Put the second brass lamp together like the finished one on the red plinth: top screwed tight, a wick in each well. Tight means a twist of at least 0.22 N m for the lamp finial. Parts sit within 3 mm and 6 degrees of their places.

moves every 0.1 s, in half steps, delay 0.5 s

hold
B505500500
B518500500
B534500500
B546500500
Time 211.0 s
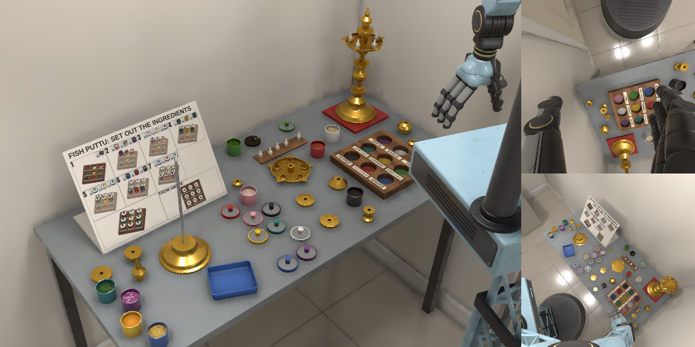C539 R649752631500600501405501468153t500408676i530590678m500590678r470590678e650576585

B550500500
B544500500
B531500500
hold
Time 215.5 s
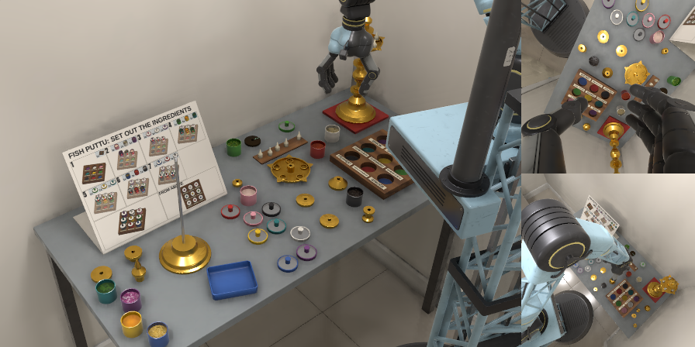C539 R559732632500600500408500539069t500453676i530544678m500544678r470544678e582565578

R500548500e499546504
R500542500e500544500
R500542500e500544500
R500544500e500544500
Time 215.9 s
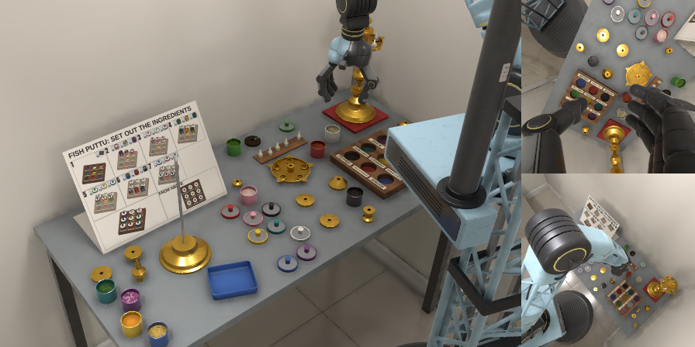C539 R559743632500600500408500538069t500453676i530544678m500544678r470544678e582574578

R500542500e500544500
R500542500e500544500
R500542500e500542500
R502542500e500542500
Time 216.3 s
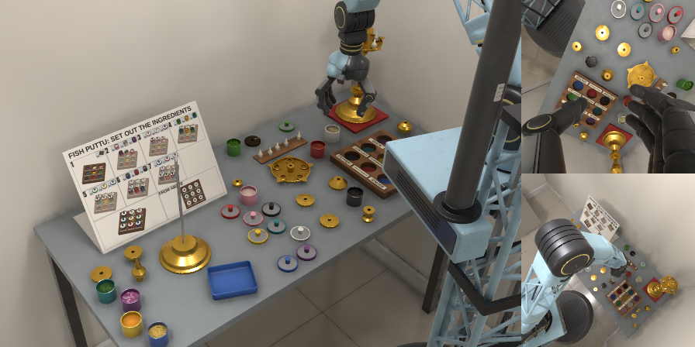C539 R559751632500600500408500539069t500453676i530544678m500544678r470544678e582583579

R502540500e500542498
R500542498e500544500
R500544498e500544500
R500542500e500544500
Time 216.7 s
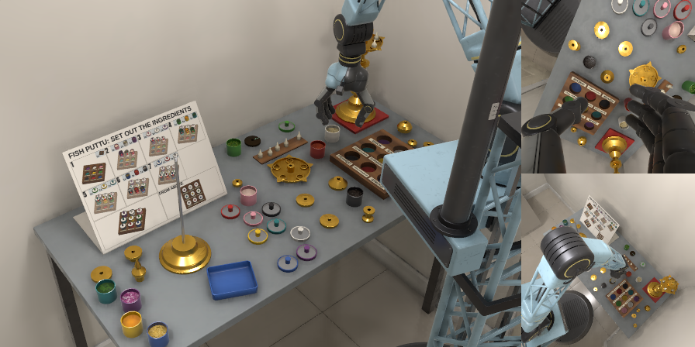C539 R559760632500600500408500538069t500453676i530544678m500544678r470544678e581592579

R500540500e502542498
R500542500e500544500
R500544500e500544500
R500546500e500546502
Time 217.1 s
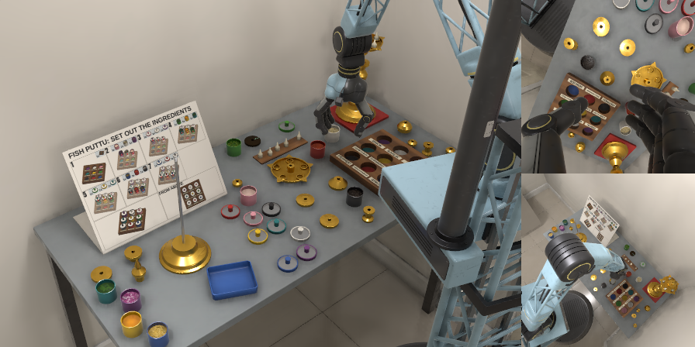C539 R559770632500600500408500539069t500453676i530544678m500544678r470544678e581600579

R500544500e500546502
R500542500e500544500
R500540500e500542498
R500542500e500542500
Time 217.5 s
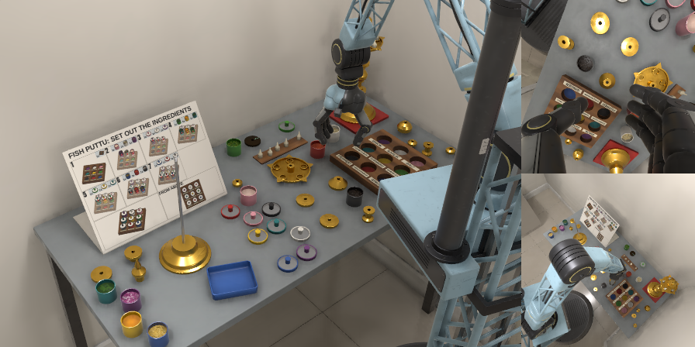C539 R559779632500600500408500538069t500453676i530544678m500544678r470544678e582609579

R502542500e500542500
R500542500e500544500
R500542500e500544500
R500542500e500544500
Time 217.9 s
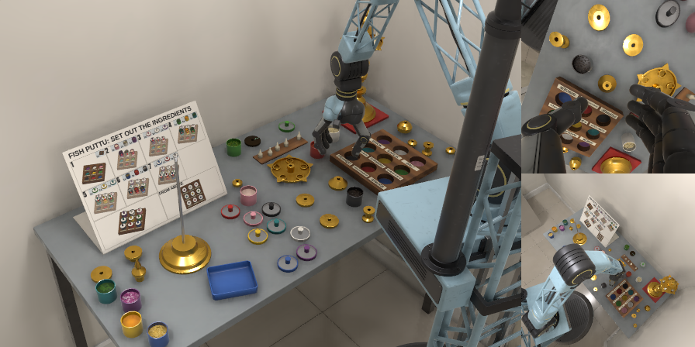C539 R559787632500600500408500539069t500453676i530544678m500544678r470544678e582618579

R500544500e500544500
R500544500e500544500
R500538500e502542498
R502532500e505536493
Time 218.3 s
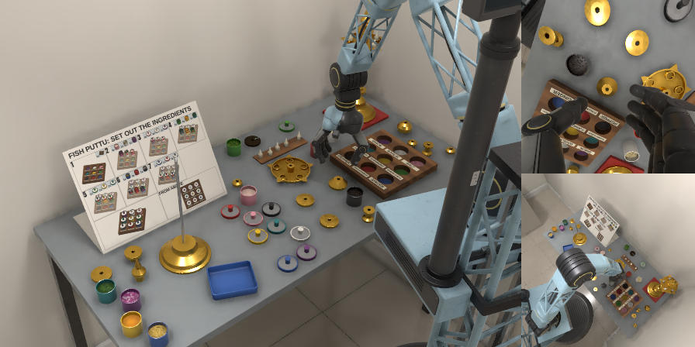C539 R559796632500600500408500538069t500453676i530544678m500544678r470544678e582627579

R502522500e503528492
R500514500e501518496
Re500508502
R500504500
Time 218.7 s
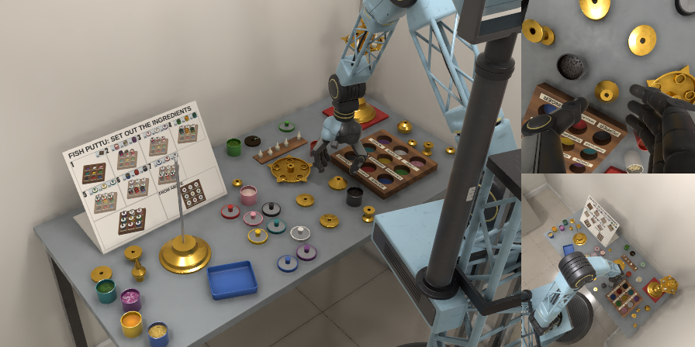C539 R559804632500600500408500539069t500453676i530544678m500544678r470544678e582636579

hold
hold
hold
R504516501
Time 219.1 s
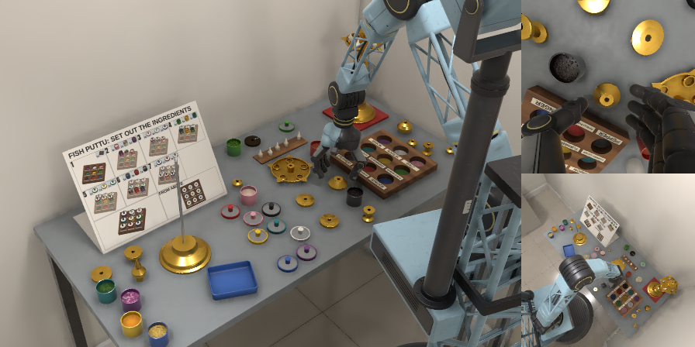C539 R559808632500600500408500538069t500453676i530544678m500544678r470544678e582640577

R508530501
R508534501
R504526501t500502500i500498500m500498500r500498500
R500522500t500505500i500495500m500495500r500495500
R500518500t500509500i500492500m500492500r500492500
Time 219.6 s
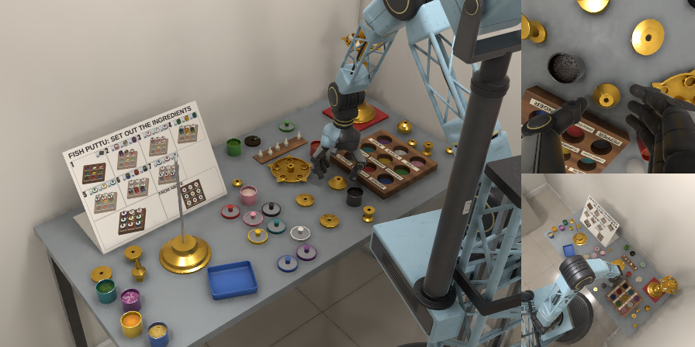C539 R559809632500600500408500538069t500453676i530544678m500544678r470544678e582640578

R500510500t500511500i500489500m500489500r500489500
R502504500t500512500i500488500m500488500r500488500
Rt500512500i500489500m500501500r500489500
Rt500502499i500502500m500499499r500503500
